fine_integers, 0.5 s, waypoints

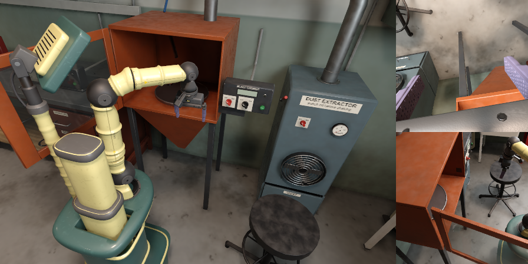R 300 -238 1089, 16 0 -99, -4 100 0, 110. Camera -510 -498 1636, 77 21 -60, 29 -96 3
30046,-23814,108859,-560,29813,-8,11000

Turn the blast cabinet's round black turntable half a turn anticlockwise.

40071,-16207,107024,-936,28647,112,11000
